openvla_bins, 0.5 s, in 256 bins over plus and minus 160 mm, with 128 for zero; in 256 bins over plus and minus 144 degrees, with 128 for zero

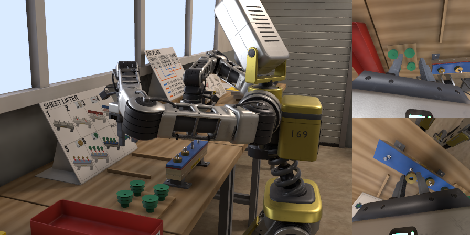R 57 64 1393, -1 97 23, 42 22 -88, 28. L -146 69 1171, -2 97 24, 63 -17 75, 43. Base. Camera 526, 2 -97 -24

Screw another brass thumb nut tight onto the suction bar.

129 136 130 128 128 128 38 128 128 128 128 128 128 99 128 128 128
